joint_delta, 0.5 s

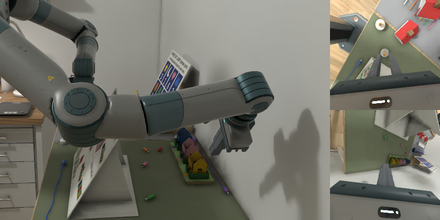R joints 52 38 -32 63 -90 98 -172, 691 -317 1021, -5 65 -76, -5 76 65, 0. L joints 60 49 -104 135 -131 79 -132, 348 213 865, 0 0 -100, 70 71 0, 28. Torso joints 850. Base. Camera 393 -1230 1412, 17 94 -29, 99 -16 5

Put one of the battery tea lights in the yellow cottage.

L495498498492494495497503 B500500500
